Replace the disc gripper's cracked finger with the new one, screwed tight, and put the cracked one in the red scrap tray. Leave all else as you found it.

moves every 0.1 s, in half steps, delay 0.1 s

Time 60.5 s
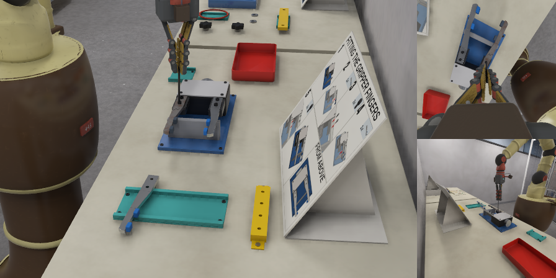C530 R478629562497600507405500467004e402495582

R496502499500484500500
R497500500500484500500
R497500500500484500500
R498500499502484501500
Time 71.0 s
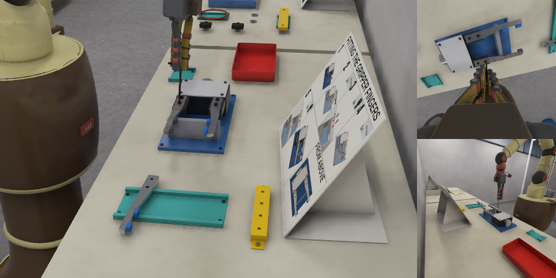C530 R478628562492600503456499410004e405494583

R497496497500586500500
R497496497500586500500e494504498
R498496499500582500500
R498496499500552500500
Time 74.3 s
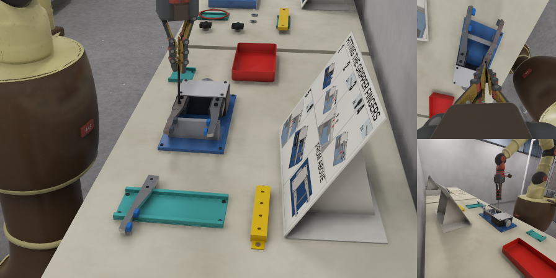C530 R479629562497600508403499477004e403494582

R496502499
R497502497
R498502499
hold
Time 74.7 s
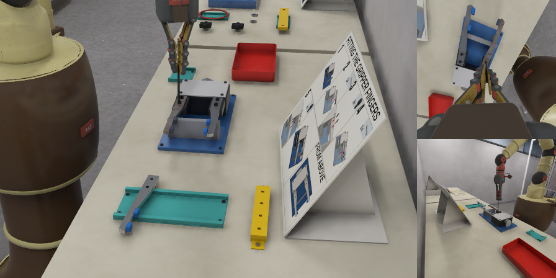C530 R478629562497600508403499477004e403494582

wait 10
R496500499
hold
R496498499
hold
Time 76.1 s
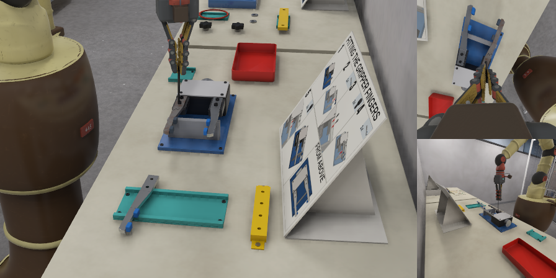C530 R478629562497600508403499477004e404494582

R496496499
hold
R496496499
hold
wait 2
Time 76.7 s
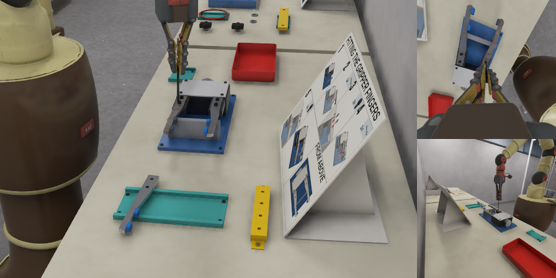C530 R478629562497600508403499477004e403494582

hold
R497498500
R497500500
R498502499
hold
R498504499500506500500
R497502500498512499500
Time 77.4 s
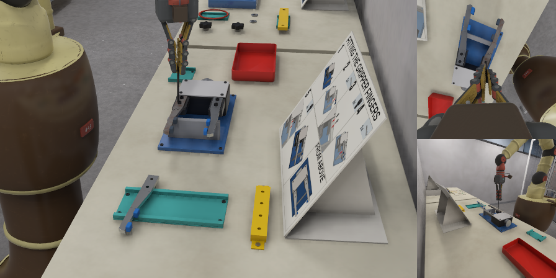C530 R478629562497600508403499477004e404494582

R494502501498516499500
R494502498501518498500
R496502499501520498500
R496502499500520500500
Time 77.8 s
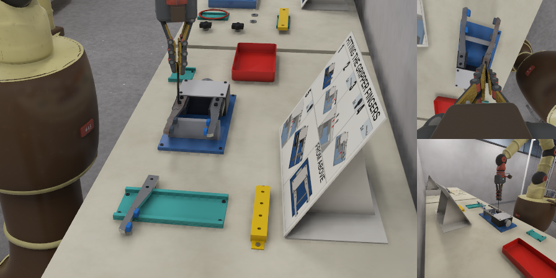C530 R478629562499600508401500487004e403494582

R497502500499520502500
R496502502500518500500
R496502502500518500500
R497502500502520501500
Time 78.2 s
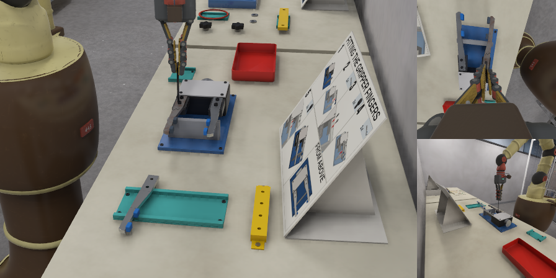C530 R478629562500600507400500502004e402494582

R496502499502520501500
R495502496503520500500
R494502498501516498500
R494502501
